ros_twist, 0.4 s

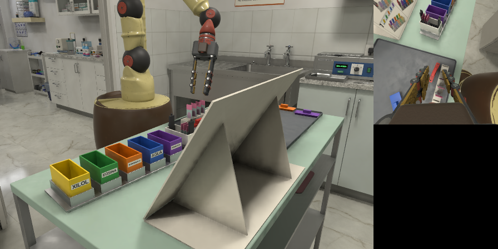R 389 -188 1014, -2 -42 -91, -100 2 1, 38. Base. Camera 654 -1190 1226, -28 90 -32, 95 30 0

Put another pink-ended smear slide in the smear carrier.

twist: {linear: {x: -0.008, y: 0.124, z: -0.015}, angular: {x: -0.30, y: 0.01, z: -0.57}}
gripper: {position: 0.038}
cmd_vel: {linear: {x: 0.000, y: 0.000}, angular: {z: 0.000}}
